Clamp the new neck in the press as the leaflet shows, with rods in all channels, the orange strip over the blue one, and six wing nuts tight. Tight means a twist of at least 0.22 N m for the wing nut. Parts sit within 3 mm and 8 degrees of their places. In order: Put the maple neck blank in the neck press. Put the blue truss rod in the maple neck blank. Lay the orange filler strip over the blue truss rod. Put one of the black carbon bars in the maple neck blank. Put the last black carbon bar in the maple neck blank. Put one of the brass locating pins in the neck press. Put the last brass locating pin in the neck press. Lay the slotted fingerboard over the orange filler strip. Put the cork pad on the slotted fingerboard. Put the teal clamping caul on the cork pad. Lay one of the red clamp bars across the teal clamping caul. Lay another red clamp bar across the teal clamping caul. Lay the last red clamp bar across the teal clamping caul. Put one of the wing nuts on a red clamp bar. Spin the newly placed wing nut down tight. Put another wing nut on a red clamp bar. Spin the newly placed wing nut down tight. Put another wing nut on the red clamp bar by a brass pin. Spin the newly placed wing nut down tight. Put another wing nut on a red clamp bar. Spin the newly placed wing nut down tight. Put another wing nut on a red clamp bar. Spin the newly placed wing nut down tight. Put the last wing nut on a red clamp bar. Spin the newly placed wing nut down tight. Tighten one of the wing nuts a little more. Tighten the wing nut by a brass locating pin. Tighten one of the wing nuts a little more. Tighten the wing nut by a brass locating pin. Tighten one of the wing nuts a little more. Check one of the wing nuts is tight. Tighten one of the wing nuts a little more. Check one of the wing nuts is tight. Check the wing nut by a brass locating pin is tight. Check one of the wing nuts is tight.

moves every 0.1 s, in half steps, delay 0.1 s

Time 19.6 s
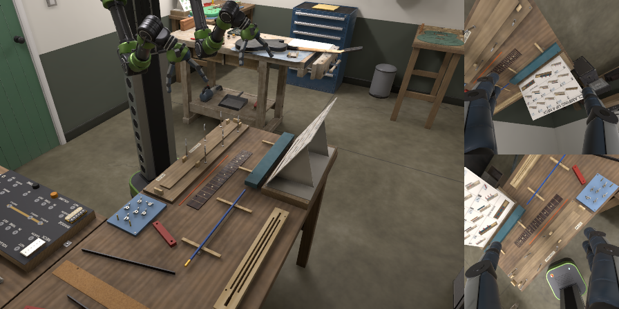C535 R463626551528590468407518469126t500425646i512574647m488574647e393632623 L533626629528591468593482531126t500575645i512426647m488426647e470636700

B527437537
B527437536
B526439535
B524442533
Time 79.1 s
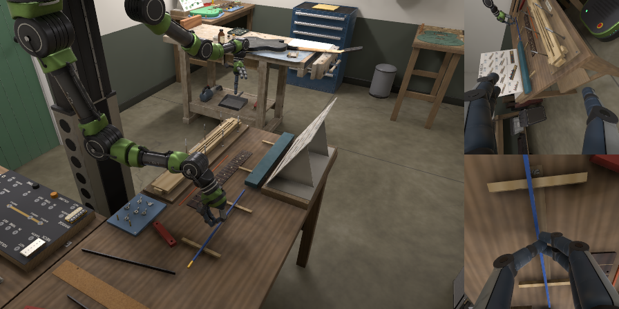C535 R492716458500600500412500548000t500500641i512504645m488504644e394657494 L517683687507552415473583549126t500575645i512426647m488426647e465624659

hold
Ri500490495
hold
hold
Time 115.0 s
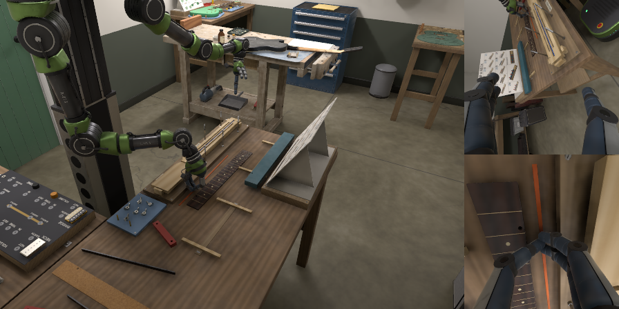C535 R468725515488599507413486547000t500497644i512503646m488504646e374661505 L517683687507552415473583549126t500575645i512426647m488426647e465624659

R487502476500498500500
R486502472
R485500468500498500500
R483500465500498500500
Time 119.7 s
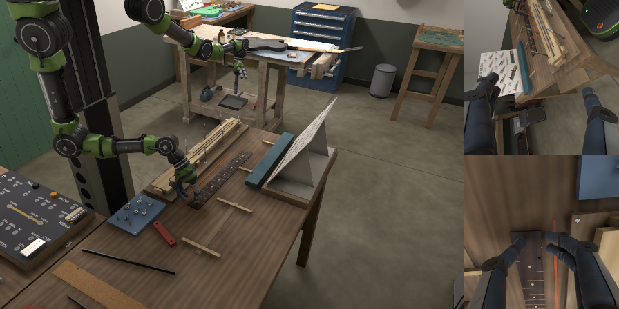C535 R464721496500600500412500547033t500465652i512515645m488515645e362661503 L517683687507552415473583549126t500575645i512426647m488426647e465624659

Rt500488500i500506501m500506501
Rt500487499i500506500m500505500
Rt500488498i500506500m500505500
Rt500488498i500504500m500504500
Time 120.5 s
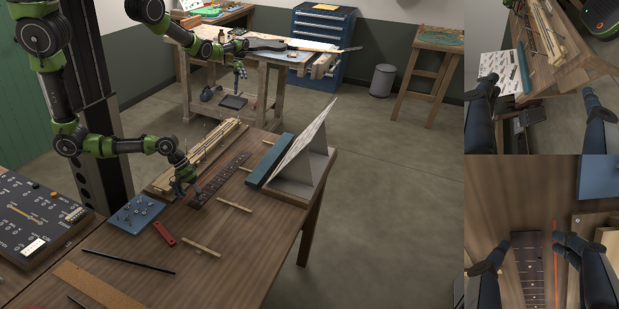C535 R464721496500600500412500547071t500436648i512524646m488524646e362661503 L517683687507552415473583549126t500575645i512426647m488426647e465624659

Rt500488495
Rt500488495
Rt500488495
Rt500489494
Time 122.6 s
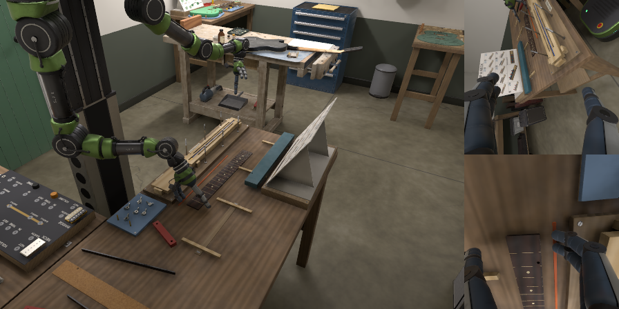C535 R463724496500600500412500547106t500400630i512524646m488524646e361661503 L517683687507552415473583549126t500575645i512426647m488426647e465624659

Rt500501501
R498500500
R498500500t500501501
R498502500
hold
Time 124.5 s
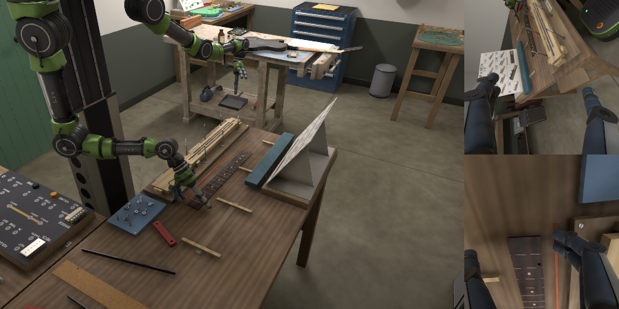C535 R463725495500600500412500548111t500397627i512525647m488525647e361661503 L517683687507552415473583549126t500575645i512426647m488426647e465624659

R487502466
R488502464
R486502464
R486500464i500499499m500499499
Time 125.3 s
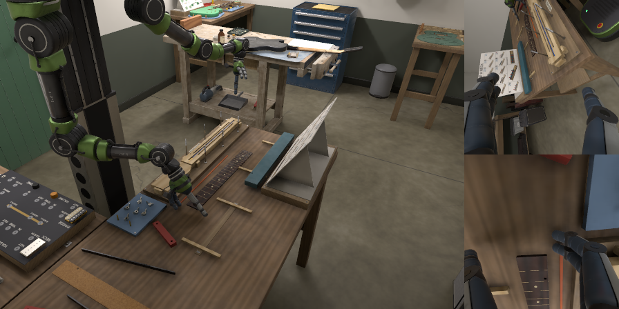C535 R460725486500600500412500548110t500397627i512524646m488524646e359661504 L517683687507552415473583549126t500575645i512426647m488426647e465624659

R499500504
hold
hold
R499490504498500498500
R504474511497500493500
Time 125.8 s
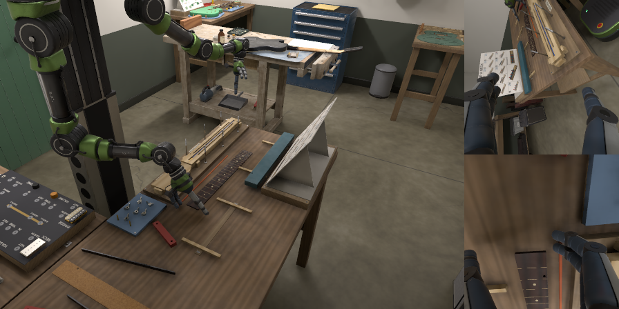C535 R461725488500600500412500548111t500396626i512524646m488525646e360661504 L517683687507552415473583549126t500575645i512426647m488426647e465624659

R512464527496500491500m500499500
R522460546494500488500
R533466569
R544472586
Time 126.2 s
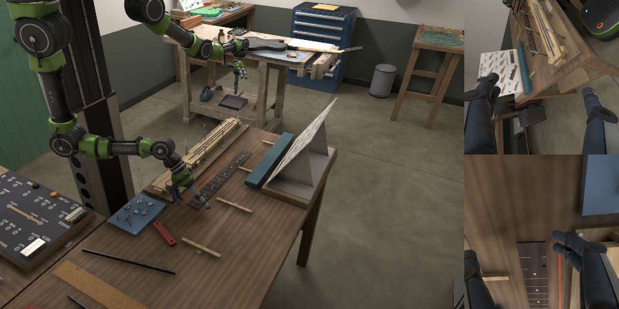C535 R463720491504600498412504548111t500396626i512524646m488525646e359661504 L517683687507552415473583549126t500575645i512426647m488426647e465624659

R550482597
R551488600
R551492602
R549494601
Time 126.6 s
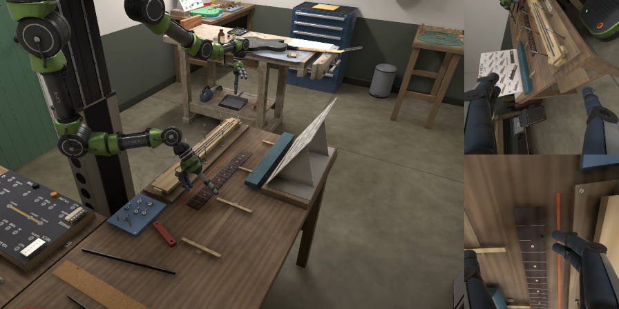C535 R471717507506600496412507548111t500396626i512524646m488524646e367661503 L517683687507552415473583549126t500575645i512426647m488426647e465624659

R547496601
R547496601
R549498601
R551498602
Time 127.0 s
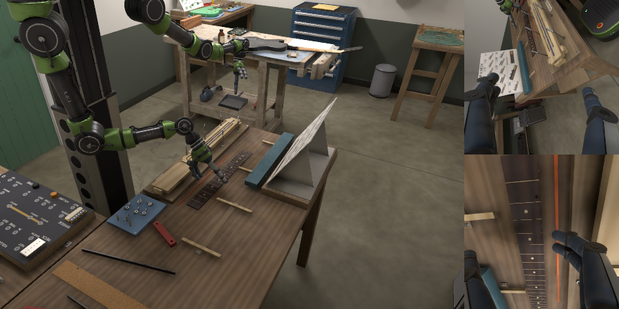C535 R479716524506600497412507548111t500396626i512524646m488524646e378661507 L517683687507552415473583549126t500575645i512426647m488426647e465624659

R551498602
R551496602
R551496602
R555496603
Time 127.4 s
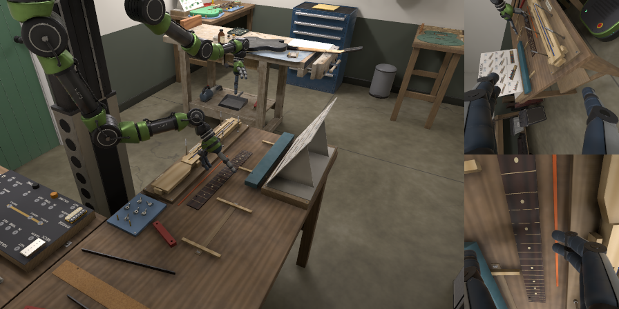C535 R488716541506600497412507548111t500396626i512524646m488524646e391657515 L517683687507552415473583549126t500575645i512426647m488426647e465625659

R554498605
R552500604
R550500604
R551498602
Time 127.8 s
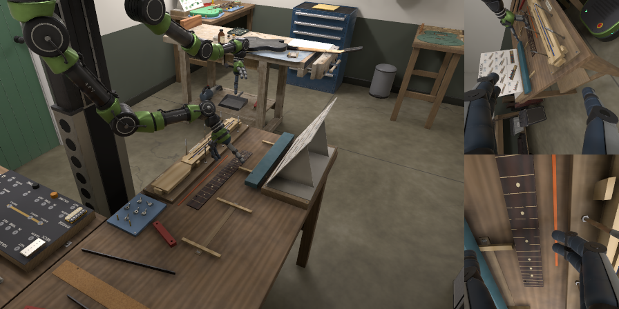C535 R498716558506600497412507548111t500396626i512524646m488524646e405650526 L517683687507552415473583549126t500575645i512426647m488426647e465625659

R546500595
R538506578
R528512566
R520516548500500498500
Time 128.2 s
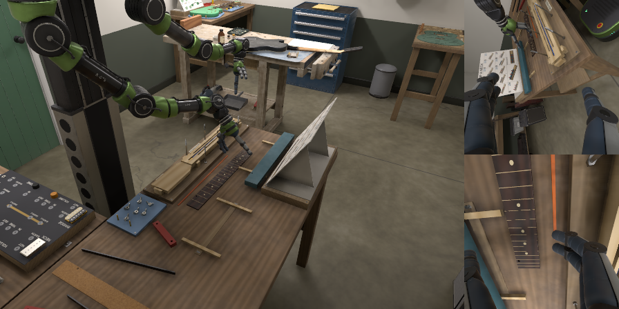C535 R506717575506600496412507548111t500396626i512524646m488524646e419637539 L517683687507552415473583549126t500575645i512426647m488426647e465625659

R508510528e570384561
hold
hold
hold
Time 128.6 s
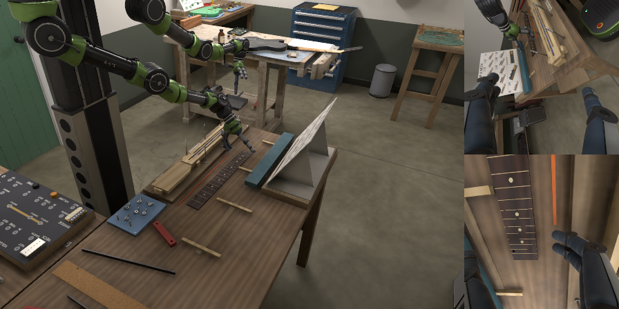C535 R510720581506600497412507548111t500396626i512524646m488524646e430619549 L517683687507552415473583549126t500575645i512426647m488426647e464625659

hold
hold
R493496496
hold
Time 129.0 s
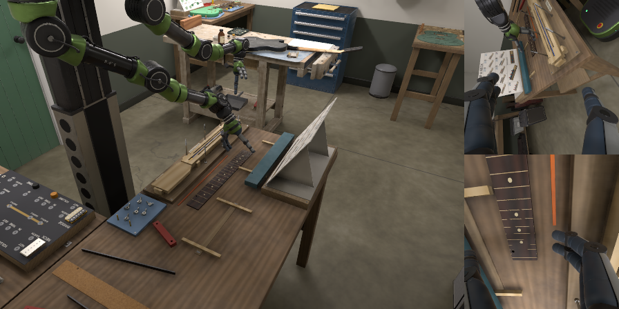C535 R509720581506600497412507548111t500396626i512524646m488524646e431618549 L517683687507552415473583549126t500575645i512426647m488426647e464625659

hold
Re507482506
hold
Re520464513
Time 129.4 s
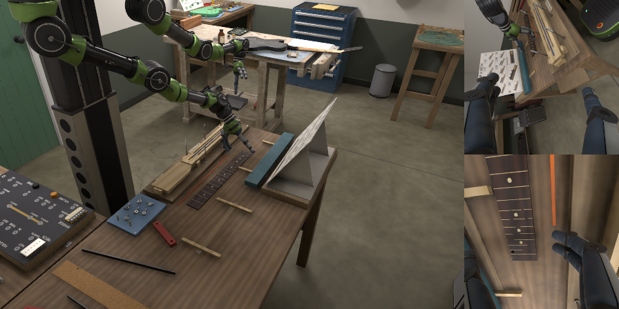C535 R509720581506600497412507548111t500396626i512524646m488524646e431618550 L517683687507552415473583549126t500575645i512426647m488426647e464625659

hold
Re514478509
hold
hold
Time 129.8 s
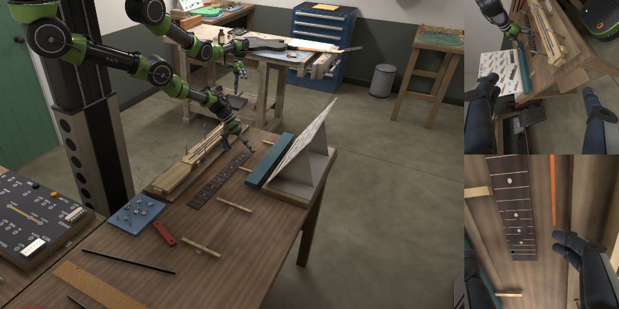C535 R509720581506600497412507548111t500396626i512524646m488524646e434613551 L517683687507552415473583549126t500575645i512426647m488426647e464626659

hold
R495498497
hold
hold
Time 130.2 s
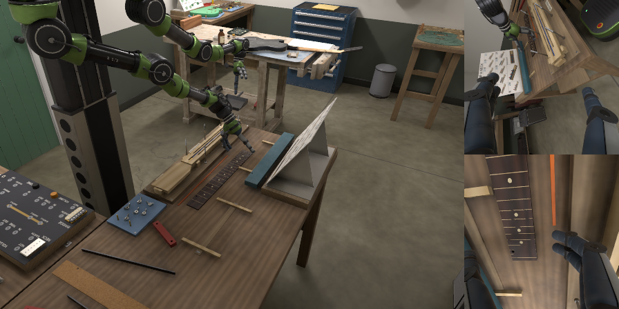C535 R509720581506600497412507548111t500396626i512524646m488524646e434612552 L517683687507552415473583549126t500575645i512426647m488426647e464627659

hold
R494494499
R496492499
R496490499
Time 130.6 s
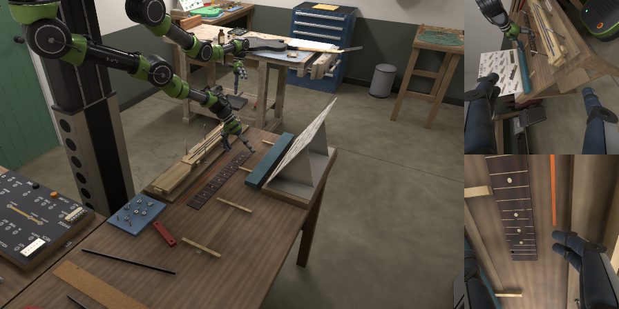C535 R509720581506600497412507548111t500396626i512524646m488524646e434613551 L517683687507552415473583549126t500575645i512426647m488426647e464627659

hold
hold
hold
hold
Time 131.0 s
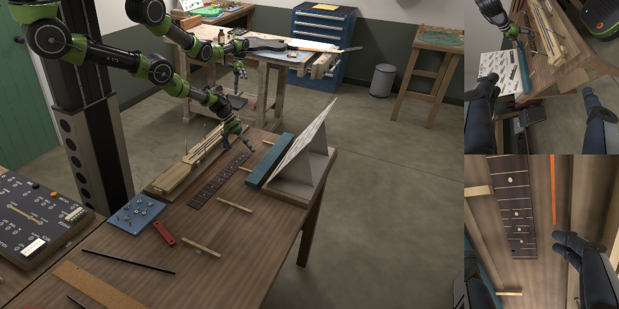C535 R509719582506600497412507548111t500396626i512524646m488524646e434612552 L517683687507552415473583549126t500575645i512426647m488426647e464627659

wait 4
R493498496e498506500 L497496497
R493506496e498514500 Le503506503
R493518496e498524500 Le502520502
R495528497e498536500 Le502532500
R497534497e500542500 Le502538502
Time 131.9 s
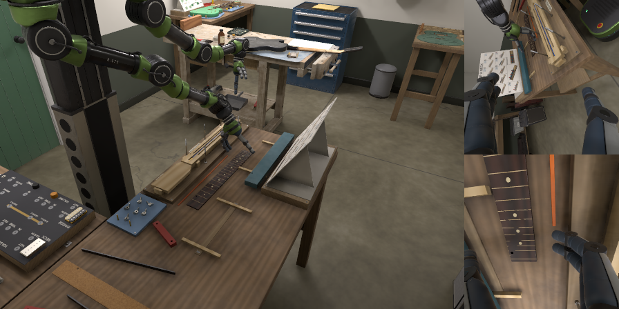C535 R509721581506600497412507548111t500396626i512524646m488524646e434613552 L517683687507552415473583549126t500575645i512426647m488426647e464628658

R496534499e498544500 Le502536502
R494530499e498538500 L496498499e503530503
R494520499e498530500
Ri500500501m500502501
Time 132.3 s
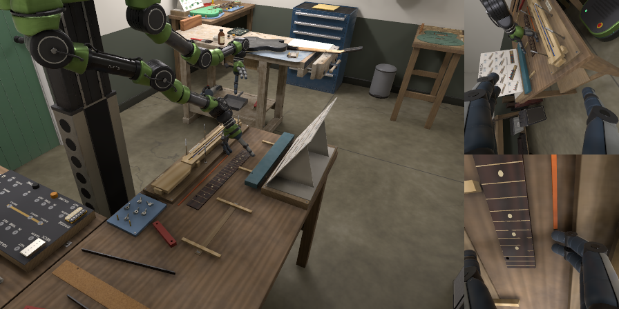C535 R510726582506600497412507548109t500396626i512523645m488523645e435618552 L517683687507552415473583549126t500575645i512426647m488426647e464635658

Ri500499501m500502501
Ri500498501m500502501
Ri500498501
R494516492i500498501m500501501
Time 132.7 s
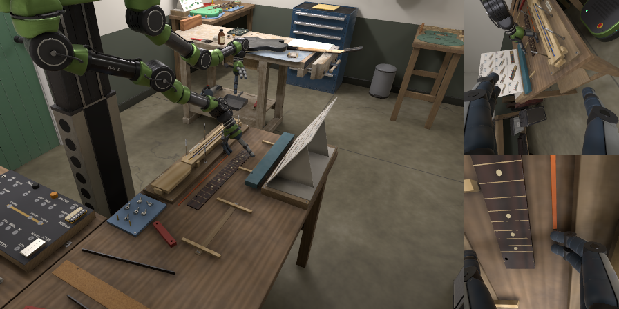C535 R509726582505600497412506548108t500396626i512522644m488522644e435619552 L517683687507552415473583549126t500575645i512426647m488426647e464637658

R494516492498500498500i500498501
hold
R494512492 L500500498
R494504492e491510496 Le502484502
R494492492e491498496 Le503472503
R492480492i500504502e491488496 Le503460505
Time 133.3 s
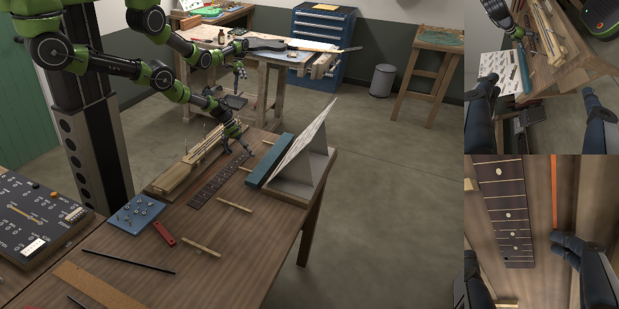C535 R509726582505600497412506547107t500396626i512520644m488521644e435618552 L517683687507552415473583548126t500575645i512426647m488426647e464637658

R493470494i500508502m500502502e493480496 Le503458505
R493466496i500506502m500503502e494478499 Le503462505
Ri500503501m500502501 L492496498
R495504497i500499500e498514500 L496496499e503502503
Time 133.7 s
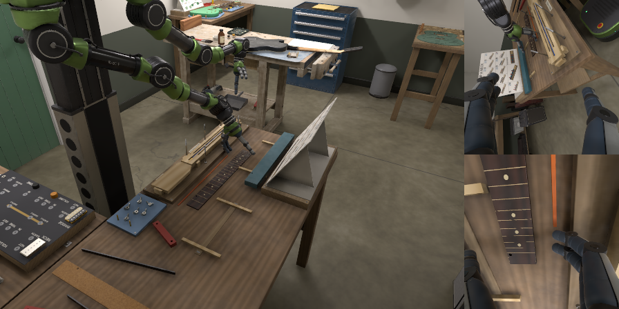C535 R509722582506600497412507548111t500396626i512526647m488524647e434615552 L517683687507552415473583548126t500575645i512426647m488426647e464631658

hold
L498498498
hold
hold
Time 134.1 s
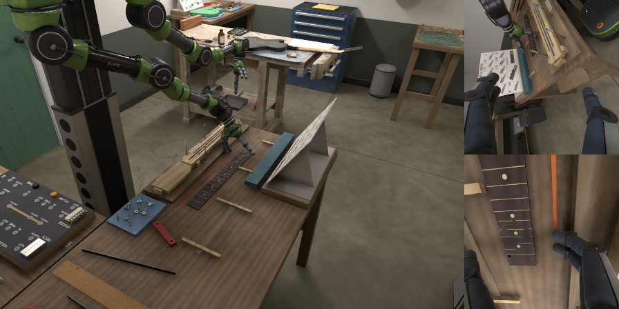C535 R510724582506600497412507547111t500396626i512525647m488524647e434616552 L517683687507552415473583549126t500575645i512426647m488426647e464632658

hold
R494496499
R500496500502500498500
R503498503505502497500
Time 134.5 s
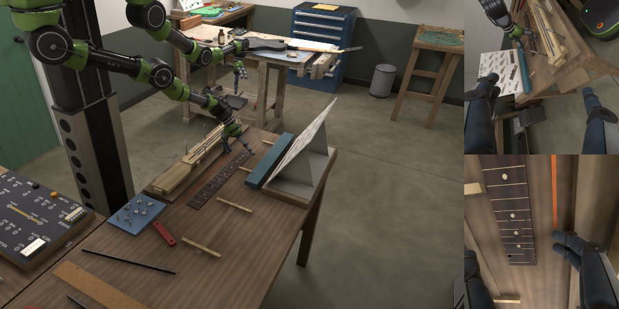C535 R510724582506600497412507547111t500396626i512525647m488524647e434616552 L517683687507552415473583549126t500575645i512426647m488426647e464632658

R509496504507502495500e481542483
R511494505507502495500e474556478
R509492504510502494500e469566472
R508488502512502492500
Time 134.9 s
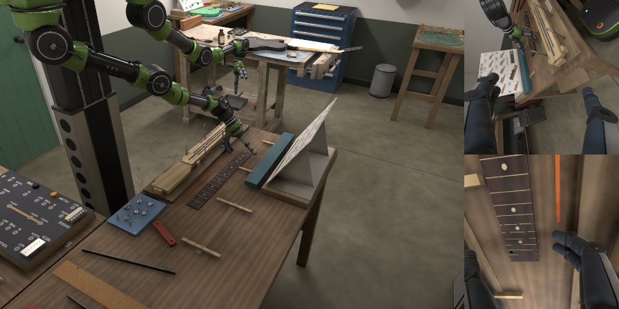C535 R512724583508600500413507549111t500396626i512525647m488524647e432622550 L517683687507552415473583549126t500575645i512426647m488426647e464632658

R504484501512502492500
R500480498514500491500
R496474499514500491500
R491472496514500491500
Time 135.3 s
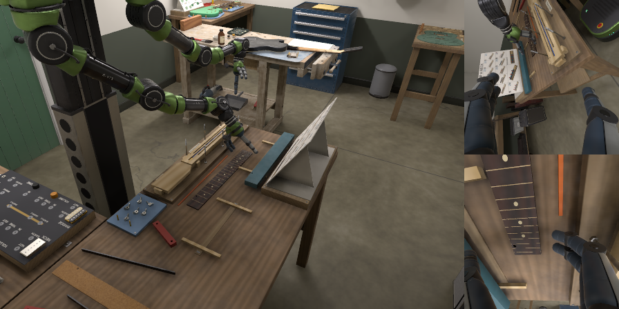C535 R513721584512599507414507550111t500396626i512525647m488524647e425634544 L517683687507552415473583549126t500575645i512426647m488426647e464632658

R487468493514498493500
R482468490512498492500
R480468489512498494500
R480470489510498494500
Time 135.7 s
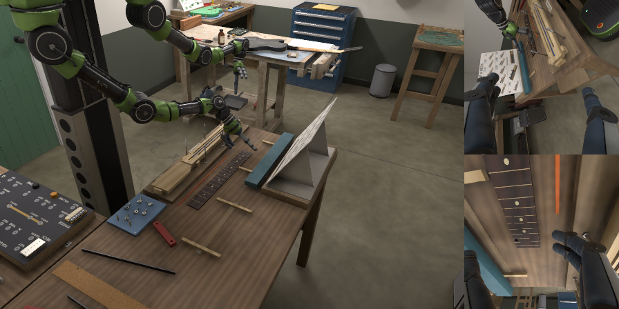C535 R512717583516598515414507550111t500396626i512525647m488524647e417645537 L517683687507552415473583549126t500575645i512426647m488426647e464632658

R483476492
R487482495505498497500
hold
R494494499
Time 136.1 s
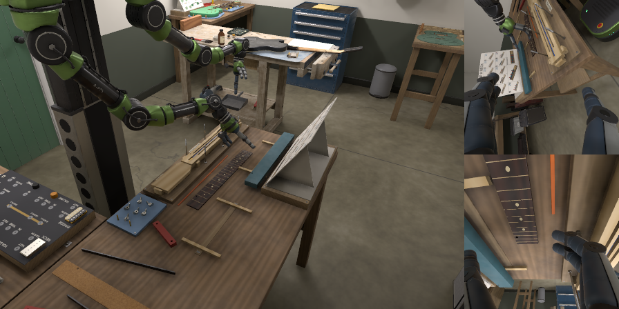C535 R509713582518596519413507549111t500396626i512525647m488524647e412650533 L517683687507552415473583549126t500575645i512426647m488426647e464632658

hold
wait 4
R500500500
hold
hold
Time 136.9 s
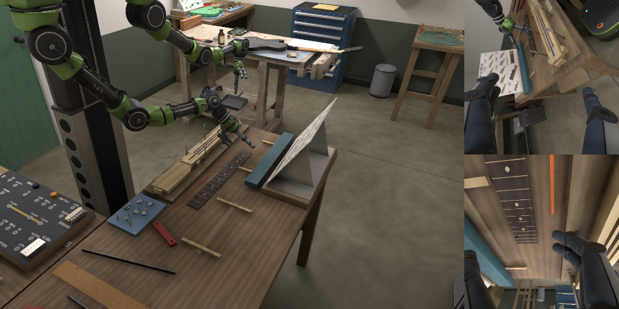C535 R509713582518596519413507549111t500396626i512525647m488524647e411651533 L517683687507552415473583549126t500575645i512426647m488426647e464632658

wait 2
R496504499
R496512499
R498522498
R500530498
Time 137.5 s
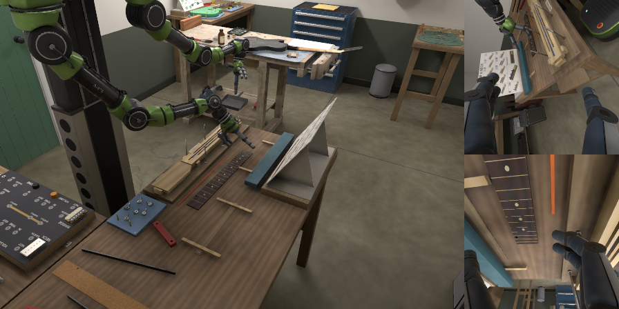C535 R509714582518596519413507549111t500396626i512525647m488524647e411650533 L517683687507552415473583549126t500575645i512426647m488426647e464632658

R500536498
R498538498
R497534497
R497526497
